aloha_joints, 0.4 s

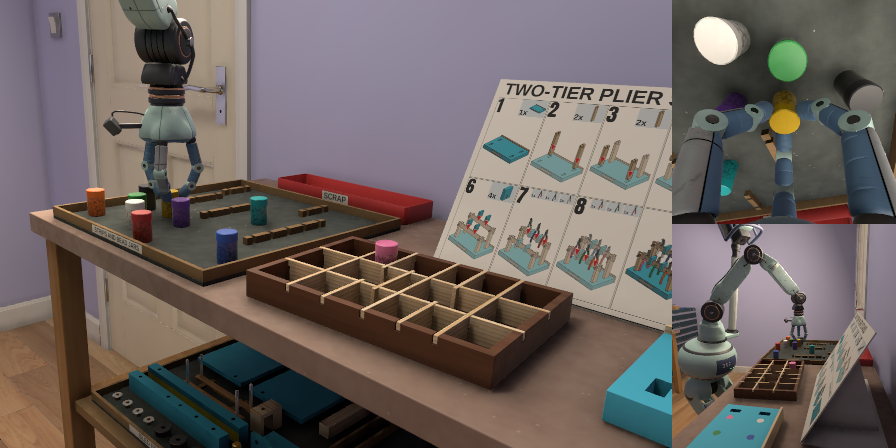R joints -42 26 107 -10 41 -11, 337 317 53, 0 0 -100, 50 87 0, 25, tips 0 -20 146, 18 11 146, -17 10 146. Torso joints 230. Base. Camera 84 -712 280, 48 84 -26, 87 -49 4
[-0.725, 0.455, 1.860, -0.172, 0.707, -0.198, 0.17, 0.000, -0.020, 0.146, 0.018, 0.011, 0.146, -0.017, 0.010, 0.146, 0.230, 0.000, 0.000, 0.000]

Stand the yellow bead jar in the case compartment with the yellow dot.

[-0.731, 0.412, 1.849, -0.163, 0.762, -0.205, 0.07, 0.000, -0.011, 0.142, 0.006, 0.004, 0.140, -0.004, 0.002, 0.140, 0.230, 0.000, 0.000, 0.000]
